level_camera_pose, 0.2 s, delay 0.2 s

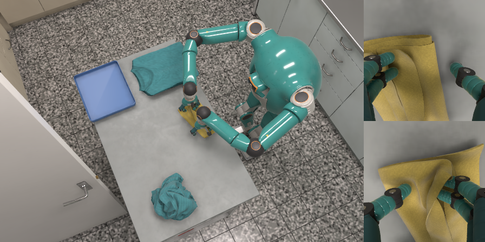R 28 1774 858, 0 100 1, 91 0 42, 35, tips 0 -26 144, 12 28 145, -12 25 145. L 96 1773 718, 1 100 0, -91 1 -42, 73, tips 0 44 146, 12 -48 147, -12 -45 147. Base. Camera 1794, -1 92 40, 100 1 0
R507944464500600501591500542035t500500500i500500500m500500500 L524943430501600500409501458073t500500500i500500500m500500500 B500500500

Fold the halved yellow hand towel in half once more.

R507944464500600501591500542031t500501501i500496500m500496500 L524941430501600500409501458070i500505500m500501500
